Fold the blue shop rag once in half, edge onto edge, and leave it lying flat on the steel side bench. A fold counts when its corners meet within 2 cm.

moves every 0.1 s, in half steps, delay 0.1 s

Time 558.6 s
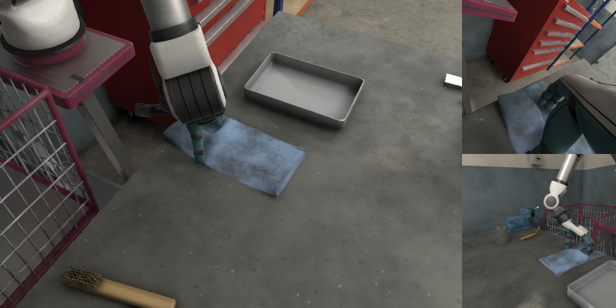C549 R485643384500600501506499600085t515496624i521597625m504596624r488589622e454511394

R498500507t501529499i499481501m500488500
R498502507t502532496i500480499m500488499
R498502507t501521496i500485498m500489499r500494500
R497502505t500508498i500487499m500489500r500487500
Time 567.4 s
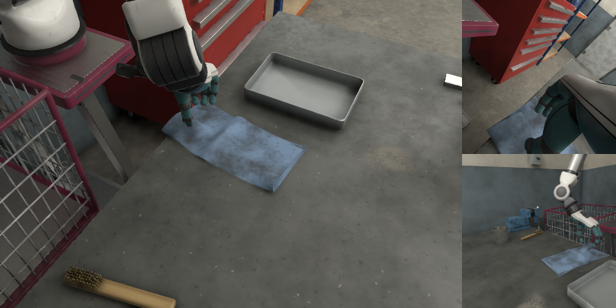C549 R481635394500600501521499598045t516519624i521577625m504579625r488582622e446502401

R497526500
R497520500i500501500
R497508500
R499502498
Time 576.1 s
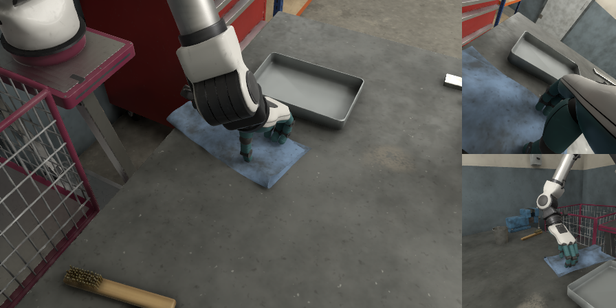C549 R513642378500600501561499579055t515512625i521582625m504582625r488582622e458514394

R528500458500496500500
R526500459499496498500
R527500460500496500500
R526500462500496500500t500500501
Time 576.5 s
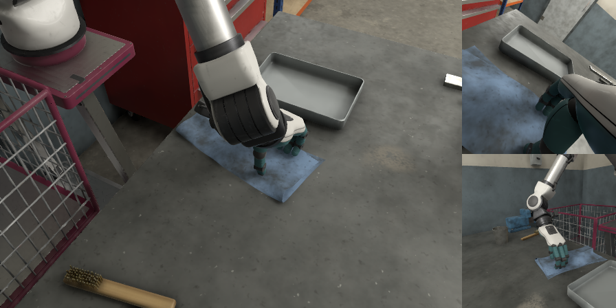C549 R519642370501600501558499581055t514512624i521582625m504582625r488582622e461519391

R524500466500496500500t501500501
R521500468
R516500475497498500500
R509500483
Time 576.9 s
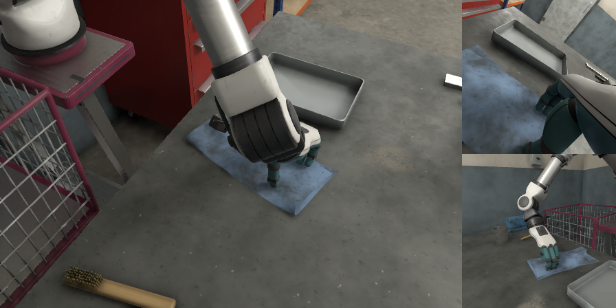C549 R524642364501600501557499582055t516512625i521582625m504582626r488582622e464524388

R504500492500498500500
Rt499500500
Rm499500500
hold
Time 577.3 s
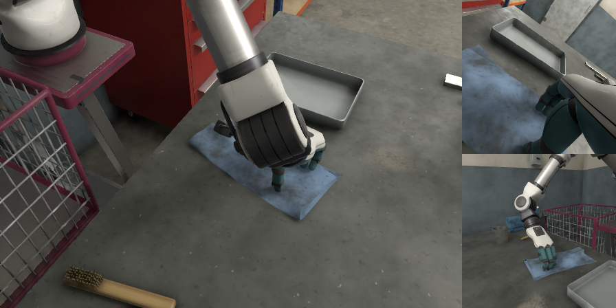C549 R525642363501600501556499583055t515512625i521582625m504582625r488582622e464526387

R497488500
R497474500
R491454502m501501500
R480438503500496500500m501500500
R461436508502492499500
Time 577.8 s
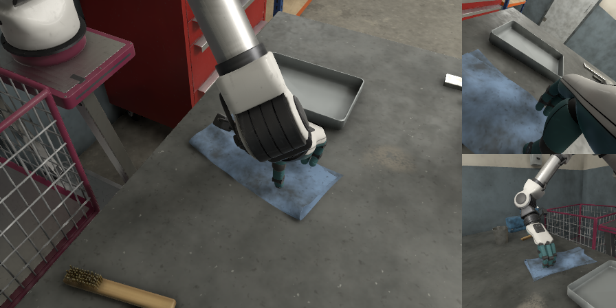C549 R525638363501600501556499583055t515512625i521582625m503582625r488582622e463523388

R439454513503486498500
R424474520506484498500
R414482520504482499500
R417488521504480499500
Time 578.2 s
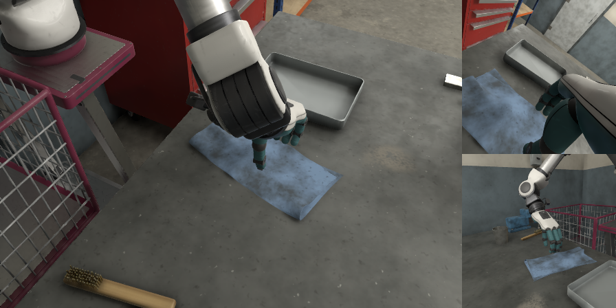C549 R514629365502600502549497587055t515512625i521582625m504582626r488582622e456514391

R424492517504482499500
R436494516504486499500
R446496512503488500500
R465496507503492500500
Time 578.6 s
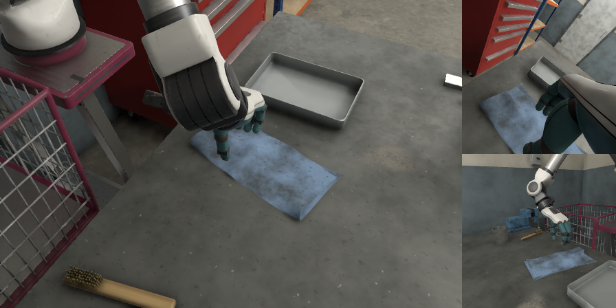C549 R497627370503600506537494593055t515512625i521582625m504582626r488582622e448509391

R484498502
hold
R497498500
hold
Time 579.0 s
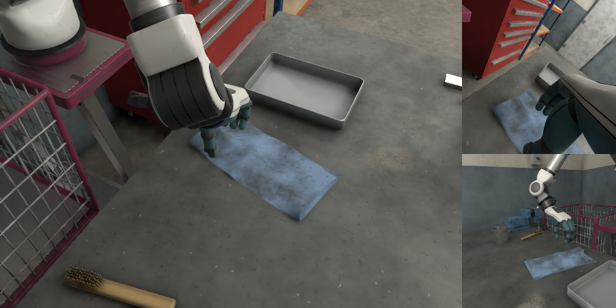C549 R495628370502600507535493594055t515512625i521582625m504582626r488582622e448509391

R495496504499502498500t500512500i500488500m500488500r500488500
R492498509499506498500
R491500515498508501500t500511500i500488500m500487500r500487499
R490502516498510501500t500511500i500488500m500487500r500487499
